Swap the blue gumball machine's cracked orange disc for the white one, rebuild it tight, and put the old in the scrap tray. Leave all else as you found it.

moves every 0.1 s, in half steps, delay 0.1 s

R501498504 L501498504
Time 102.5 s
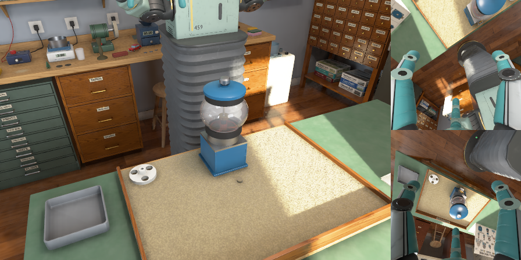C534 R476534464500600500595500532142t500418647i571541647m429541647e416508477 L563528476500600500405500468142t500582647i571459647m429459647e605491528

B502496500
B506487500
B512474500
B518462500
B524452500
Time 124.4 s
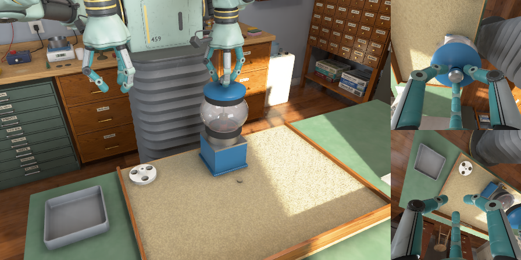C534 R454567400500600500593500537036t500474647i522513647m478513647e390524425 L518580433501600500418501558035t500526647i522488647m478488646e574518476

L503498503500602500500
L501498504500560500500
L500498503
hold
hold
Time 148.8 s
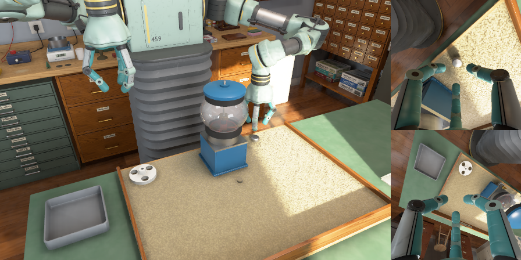C534 R454567400500600500593500537036t500474647i522513647m478513647e390524425 L550633459500600500598500520047t500532646i527484647m473485647e602571506

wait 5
L497498500
hold
hold
hold
hold
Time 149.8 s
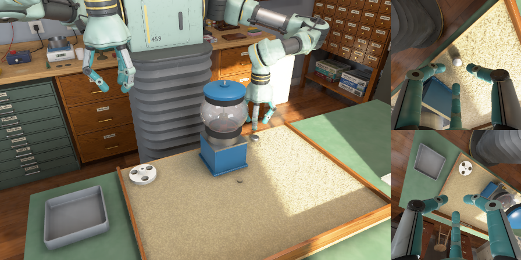C534 R454567400500600500593500537036t500474647i522513647m478513647e390524425 L550633459500600500598500520047t500532646i527484647m473485647e602571506

Lt500502501i502499500m498498500
Lt500514504i513493503m487492503
Lt500528504i528484503m472483503
Lt500541500i537479500m463478500
Lt500536497i532482497m468482497
Lt500523496m481489496
hold
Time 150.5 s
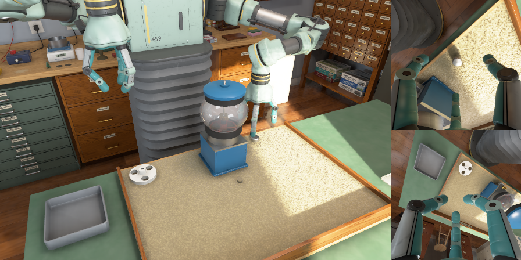C534 R454567400500600500593500537036t500474647i522513647m478513647e390524425 L550633459500600500598500520129t500573649i563464649m437463649e602571506

hold
hold
hold
L501480501500504500500t500488500i493504500m507504500
L501458501500508500500i490506500m510506500
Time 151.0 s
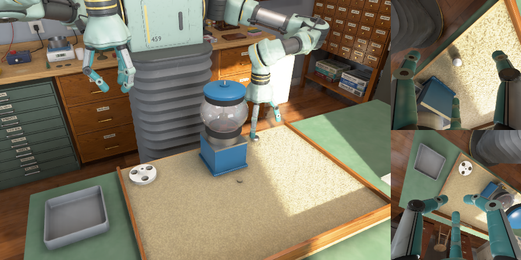C534 R454567400500600500593500537036t500474647i522513647m478513647e390524425 L550633459500600500598500520142t500582647i571459647m430459647e602571506

L500424503500514500500t500489499i491505499m509505499
L499394504500520500500t500493499i492504499m508505499
L499372504500524500500t500494499i492505499m509505499
L500360503501526499500t500495500i490505500m510506500
L499354501501528499500t500494500i490506500m511506500
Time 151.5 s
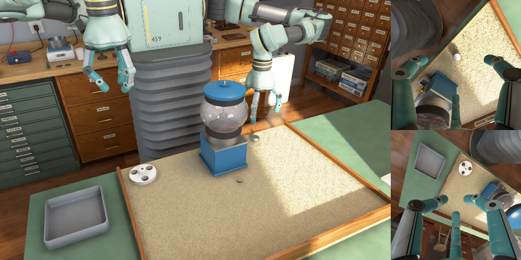C534 R454567400500600500593500537036t500474647i522513647m478513647e390524425 L550619459500600500599500511115t500566646i557467647m444467646e604563505

L496350499501530499500t500493500i490506500m511506500
L493350496500532500500t500492500i490506500m511506500e490396484
L487350493500534500500t500492500i490506499m511506497
L476356484500536500500t500492500i490506495m510506493
L462364473500540500500t500492500i490506491m510506489
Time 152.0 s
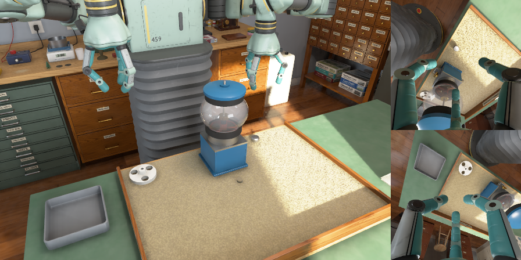C534 R454567400500600500593500537036t500474647i522513647m478513647e390524425 L549591458500600500600500491084t500556646i542476647m460476646e603544502

L443386455501544501500t500492500i488507487m511507489
L426414441501546501500t500488495i490506491m509506493
L411452425500546500500t500488492i496502495m504502497
L400482416500546500500t500488489i497501498m502501499
L397502413500544500500t500488490i497501499m502501499
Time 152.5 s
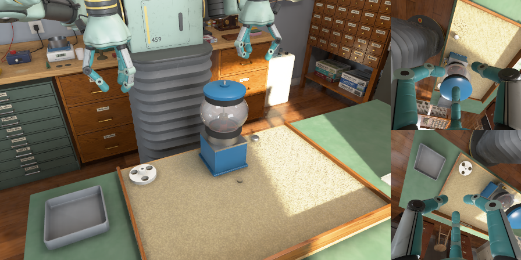C534 R454567400500600500593500537036t500474647i522513647m478513647e390524426 L539570450500600500593501463050t500539642i526485633m475485633e593528491

L400510416500542500500t500491497i494503497m505503497
L416510431497534500500t500491500i484510491m516510491
L436506448497526500500t500505503i500500501m500500501
L462502470t500503498i504498503
L482500487t500498496i505497503m495497503
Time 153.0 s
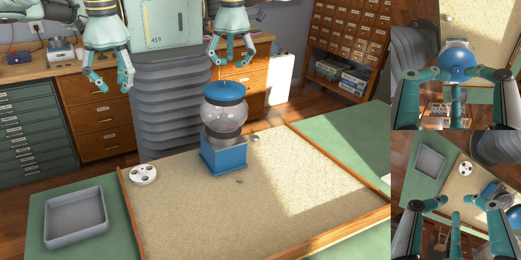C534 R453567399500600500593500537036t500474647i522513647m478513647e390524426 L521572434500600501580500440026t500527636i516491628m484491628e577525475

Lt500497497i504498501m496498501
hold
Li502499501
hold
hold
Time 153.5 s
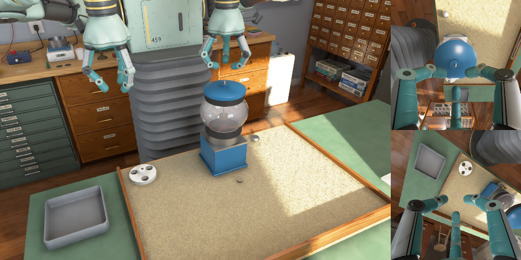C534 R454567400500600500593500537036t500474647i522513647m478513647e390524426 L518572432500600500578500438038t500527633i524486633m477487632e574525473

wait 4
L501508504
L503520506
L501542507
L500558506
L500562506
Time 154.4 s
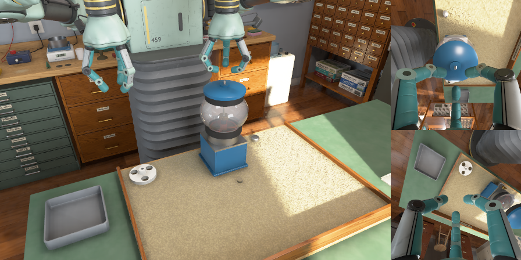C534 R454567400500600500593500537036t500474647i522513647m478513647e390524426 L518576432500600500578500438038t500527633i524486633m476487632e575527473

L500558503
L503546503
L501536501
L501522504
hold
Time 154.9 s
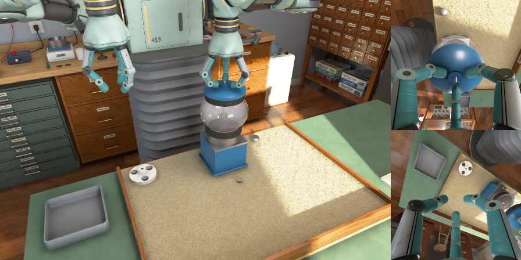C534 R454567400500600500593500537036t500474647i522513647m478513647e390524426 L519586432500600500578500438038t500527633i524486632m476487632e576535472

hold
Lm500499501
L501504501
hold
Lt500496501i497501501m503501501
Lt500495501i496502501m504502501
L500504503
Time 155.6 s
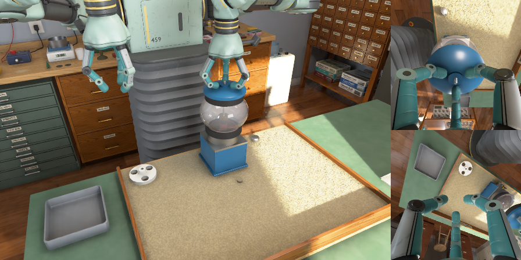C534 R453567400500600500593500537036t500474647i522513647m478513647e390525426 L519586432500600500578500438036t500525632i522487632m477487632e577535472

Lt500497500i496502500m504502500
Lt500498500i496502500m504502500
Lt500498500
Lt500497501i497502501m503502501
Li501500501m499500501
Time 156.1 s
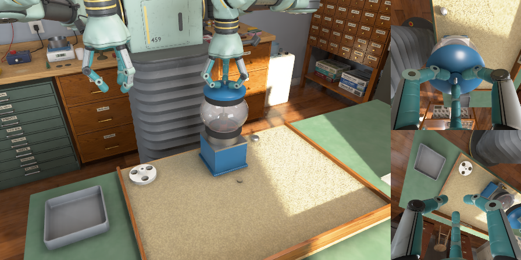C534 R454567400500600500593500537036t500474647i522513647m478513647e390525425 L518586432500600500578500438025t500521632i517490632m482490632e577535472

Lt500497501
Lt500500499i498501499m503501499
Lt500496498i492505496m508505496
Lt500493495i487508492m513508492
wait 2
Lt500492496
L500496503
L500488503
L501478504
L501466504
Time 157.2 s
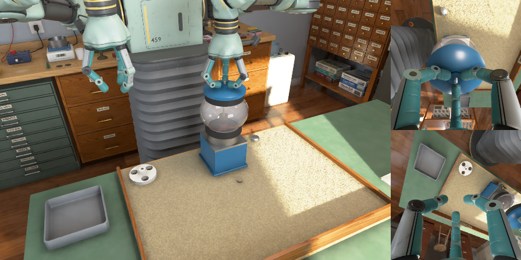C534 R454567400500600500593500537036t500474647i522513647m478513647e390525426 L518586432500600500578500438022t500519632i517491632m483491631e576535472

L500452506
L499442504
L499444504
L501452501
L503470503
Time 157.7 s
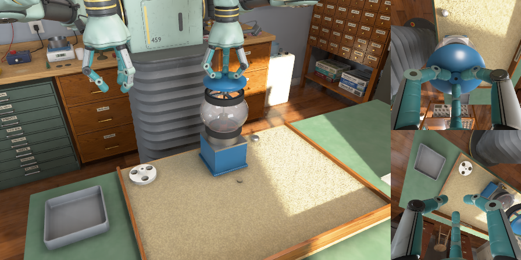C534 R454567400500600500593500537036t500474647i522513647m478513647e390524426 L518578433500600500578500438022t500519632i516491632m483491632e576530473

L501482501
hold
hold
hold
L510488507500502500500
L522480515500506500500
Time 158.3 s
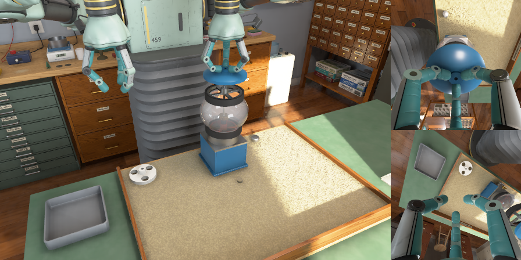C534 R454567400500600500593500537036t500474647i522513647m478513647e390524426 L518575432500600500578500438022t500519632i517491632m483491632e575527473

L549478525500514500500
L576484538500520500500
L604490550500528500500
L622494560500532500500
L633496563500536500500
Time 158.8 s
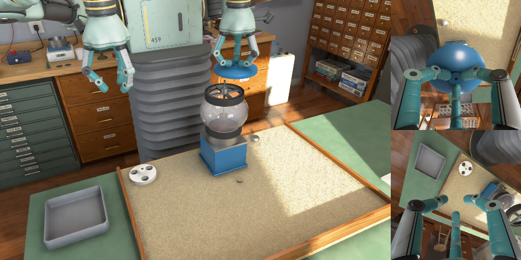C534 R453567400500600500593500537036t500474647i522513647m478513647e390524426 L528572437500600500572500431022t500519632i516491632m483491632e583525480

L638498564500538500500
L636506563500538500500
L633516563500540500500
L624540559501540499500
L611564551501540499500t500492494m512505492
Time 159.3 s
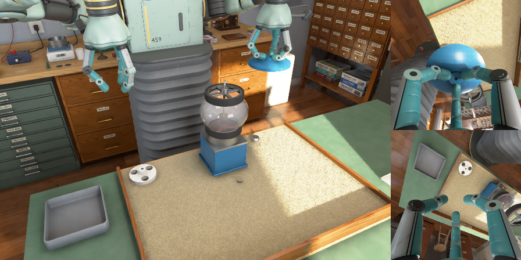C534 R454567400500600500593500537036t500474647i522513647m478513647e390524426 L554573448499600500553500415022t500519632i516491632m484491632e599526502

L590592541501538499500
L569612531500536500500
L546628522500532500500
L527636513500528500500
L513640507499524499500
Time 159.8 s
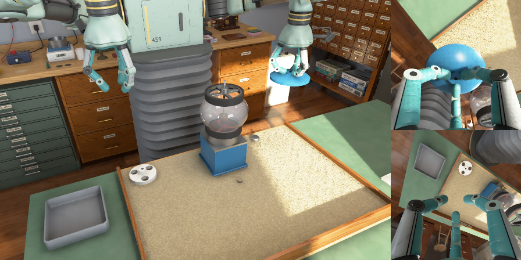C534 R454567400500600500593500537036t500474647i522513647m478513647e390525426 L572591456499600500531501405022t500519632i517491632m484491632e608536516

L504644504499522499500
L500646503499520499500
L499648504500520500500
L500646503500520500500t500492495i487507491m511506493
L500642503500520500500
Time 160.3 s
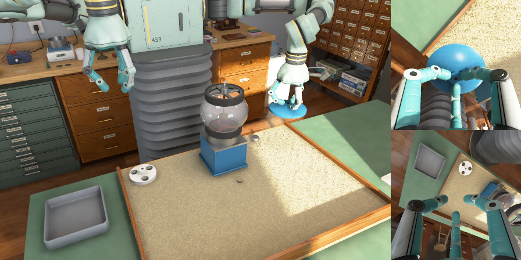C534 R454567400500600500593500537036t500474647i522513647m478513647e390525426 L574619456500600501516501401022t500519632i517491632m484490631e609550517

L500626503499518499500
L499606504497516500500
L497576506
L499554504
L499536504500502500500
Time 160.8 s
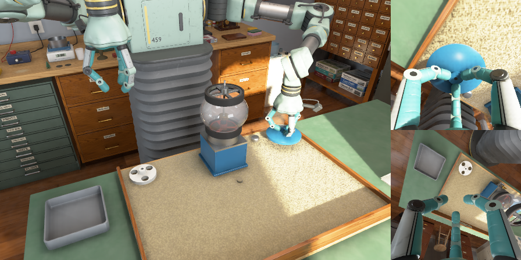C534 R454567400500600500593500537036t500474647i522513647m478513647e390524426 L574644457500600500504500400022t500519632i516491632m484491632e608562515

L499528501
L499516501
hold
hold
hold
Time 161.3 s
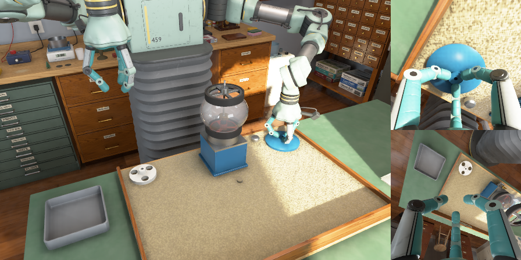C534 R454567400500600500593500537036t500474647i522513647m478513647e390524426 L574650457500600501503501400022t500519632i517491632m484491631e607565514

L499500504t500496498i493504496m506503497
Lt500499500i499500500m501500500
L497500506t500502500i501499500m499499500
L496498504t500503500i503498500m497498500
L499488504t500504500i504498500m496498500
L499472501t500507500i506496500m494497500
L500444500t500506500m495497500
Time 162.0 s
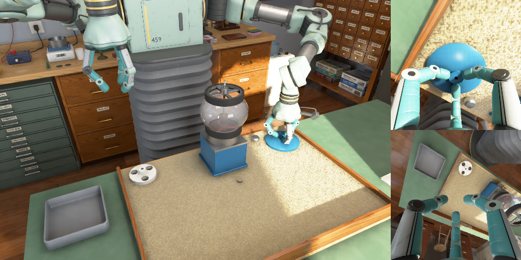C534 R454567400500600500593500537036t500474647i522513647m478513647e390525426 L574650457500600501503501400027t500522632i519489632m482489632e607565514

L500418500m497498501
L501392501m498499501
L500372503t500500501i500500501
L499360504
L499356504
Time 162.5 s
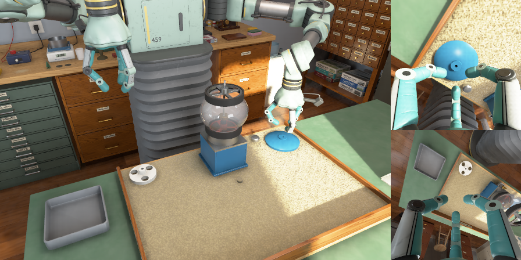C534 R454567400500600500593500537036t500474647i522513647m478513647e390524426 L574635457500600500503500400039t500528632i524486632m477487632e609558516

L499356504e503424509
L500356503
L497356503
L493356501
L484356498
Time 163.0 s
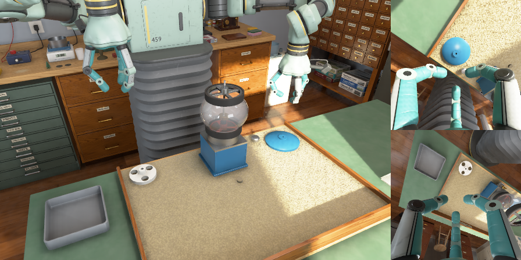C534 R454567400500600500593500537036t500474647i522513647m478513647e390524425 L574607457500600500503500400038t500527633i523487633m477487632e609544519

L476356495
L463360488
L452366482
L437388475
R499498501 L421414468
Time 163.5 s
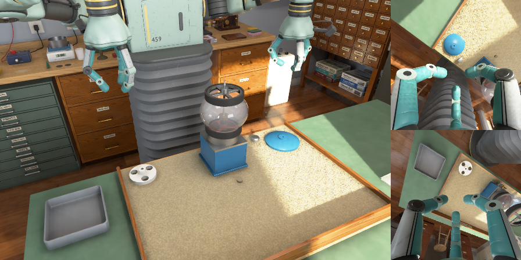C534 R454567400500600500593500537036t500474647i522513647m478513647e390524425 L570580456500600500503500400038t500527633i523487633m477487632e606530516

L402450462
L389478454
L378498451
L374508447
L369508446
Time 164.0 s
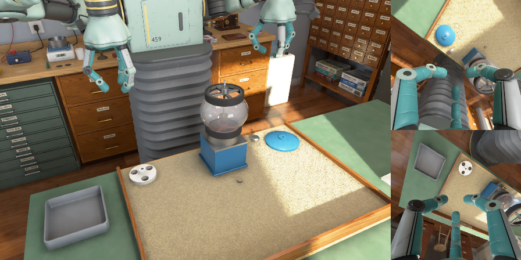C534 R454567400500600500593500537036t500474647i522513647m478513647e390524425 L552570448500600501503501400038t500527633i523487633m477487632e597522500

L369508446
L374506447
L385506450
L407506459
L430506471
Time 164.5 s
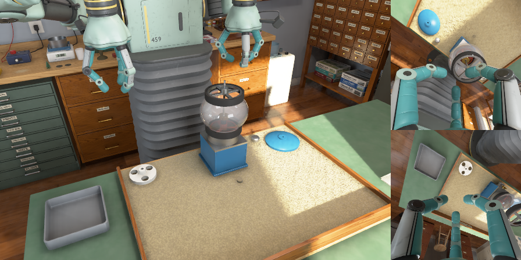C534 R454567400500600500593500537036t500474647i522513647m478513647e390524425 L527572437500600501503501400038t500527633i523487633m477487632e582522481

L458504485
hold
hold
L500498503
hold
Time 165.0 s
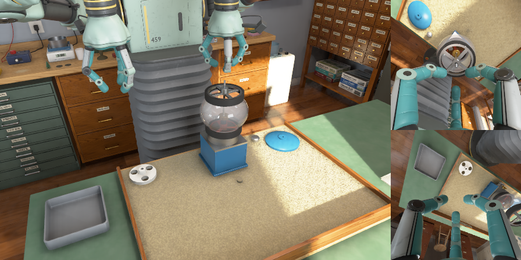C534 R454567400500600500593500537036t500474647i522513647m478513647e390524425 L518573433500600501503501400038t500527633i523487633m477487632e575522474

hold
L501510501
L501526501
L501548501
L503564503
L501570501
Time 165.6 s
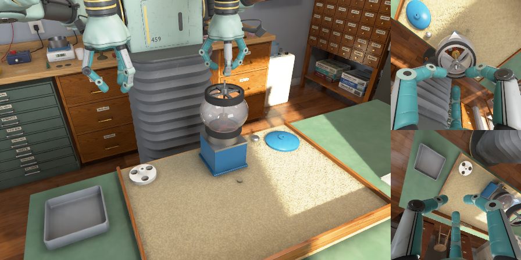C534 R454567400500600500593500537036t500474647i522513647m478513647e390524425 L518576433500600501503501400038t500527633i523487633m477487632e575524474

L500566503
L500554503
L500540506
L501526504
hold
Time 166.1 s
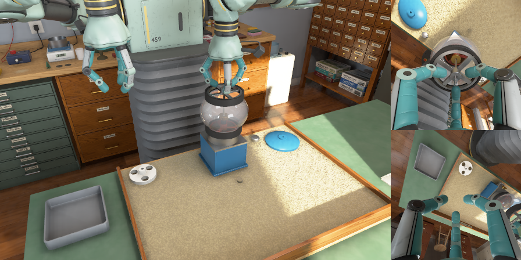C534 R454567400500600500593500537036t500474647i522513647m478513647e390524425 L518588433500600501503501400038t500527633i523487633m477487632e576533472

hold
hold
hold
Lt500495500i496502500m503502501
Lt500494500i495503500m504502501
Lm504502500
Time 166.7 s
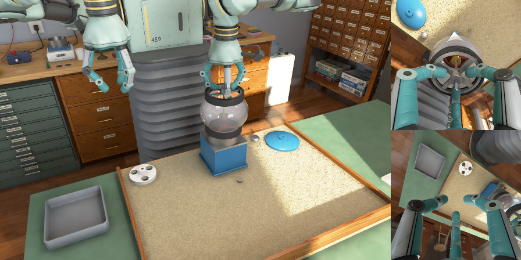C534 R454567400500600500593500537036t500474647i522513647m478513647e390524425 L518590433500600500503500400037t500526633i523487633m477487633e577534472

Lt500497500i495503500m505503500
Lt500497500i495503500m505503500
Lt500497500i495503500m505503500
Lt500496499i495503499m505503499
Lt500496499i499500499m505503499
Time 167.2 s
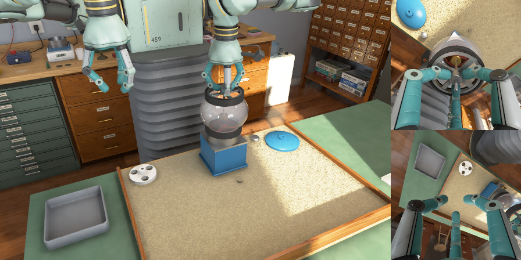C534 R454567400500600500593500537036t500474647i522513647m478513647e390524425 L518590433500600501503501400021t500520633i515491633m484491633e577534472

Lt500496499m501500499
Lt500498498i494503496m505503496
Lt500495496i490506493m509505493
L501496504t500495496i489507493m510506493
L501488504i491506494
L501480504
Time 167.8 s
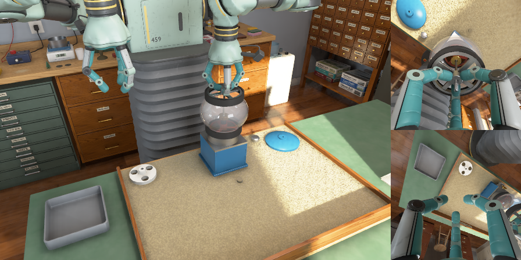C534 R454567400500600500593500537036t500474647i522513647m478513647e390524425 L518590433500600501503501400016t500517632i513492632m486492632e577534472

L500470503
L500462503i490506494
L500452503
L500446503t500493496i489506493m511506493
L500448503t500492495i488507491m512506492
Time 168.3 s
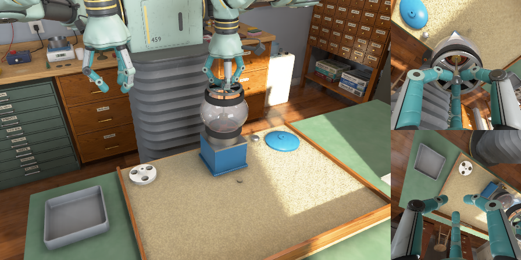C534 R454567400500600500593500537036t500474647i522513647m478513647e390524425 L518585433500600501503501400016t500517632i513493632m486492632e576530473

L500456503m513507491
L500472503i487507491
hold
hold
hold
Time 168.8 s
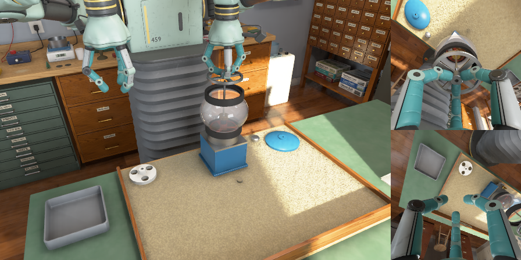C534 R454567400500600500593500537036t500474647i522513647m478513647e390524425 L518578433500600500503500400016t500517632i513493632m486493632e576526474

hold
L503486503
L507476502
L527472502500502500500
L552474502500504500500
L588480501500506500500
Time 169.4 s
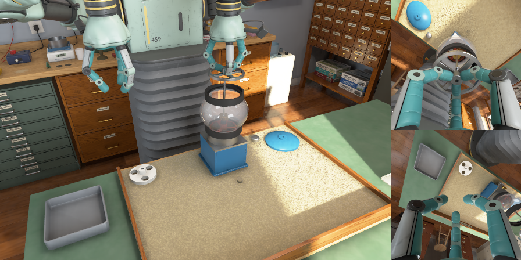C534 R454567400500600500593500537036t500474647i522513647m478513647e390524425 L520575433500600501503501400016t500517632i513493632m486493632e576524474

L617486501499508501500
L636492499500510500500
L644494500499510499500
L644496500499510499500
L644496500499510499500
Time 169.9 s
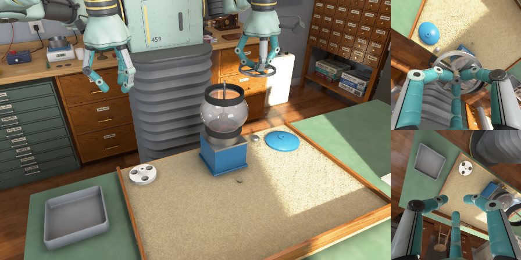C534 R454567400500600500593500537036t500474647i522513647m478513647e390524425 L543574432500600501497501400016t500517632i513492632m486493632e586522485

L643498498500510500500
L643504498500510500500
L639518499500510500500i488508490m513506491
L632534498499510499500
L615560498499510499500
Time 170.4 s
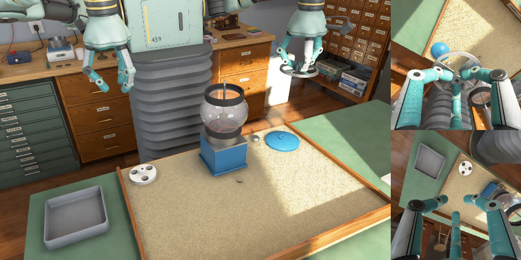C534 R454567400500600500593500537036t500474647i522513647m478513647e390524425 L570575431499600500490500400016t500517632i513493632m486493632e595523496

L596584499
L574608501500506497500
L555622502
L532632502
L518636502
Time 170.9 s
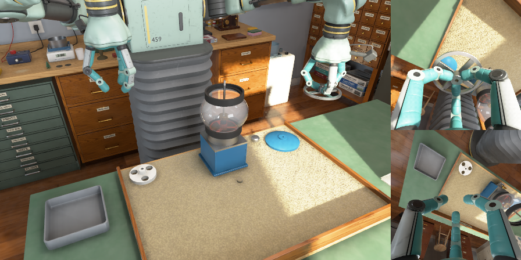C534 R454567400500600500593500537036t500474647i522513647m478513647e390524425 L587594430500600500486500401016t500517632i513493632m486492632e600532500

L506640500
L499640501
L496640504499500501500
L493638504
L496636504
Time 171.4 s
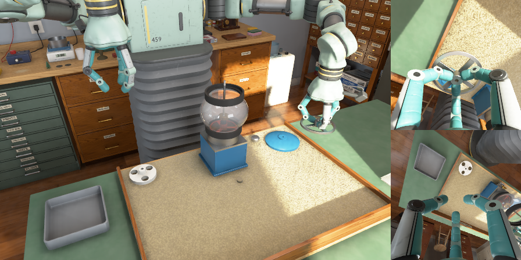C534 R454567400500600500593500537036t500474647i522513647m478513647e390524425 L589621430500600501486501401016t500517632i513493632m487492632e601547499

L497632503
L499616501
L499596501
L499568501
L497548503
